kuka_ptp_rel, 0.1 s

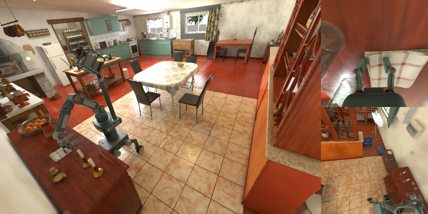R joints -20 33 99 -1 45 -72, 521 182 12, 5 0 -100, 100 5 5, 39. Base. Camera 614 1484 1000, -64 -53 -56, -58 81 -10

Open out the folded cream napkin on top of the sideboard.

PTP_REL {A1 -0.05, A2 0.11, A3 0.11, A4 -0.01, A5 -0.21, A6 0.06}
GRIP(38.6)
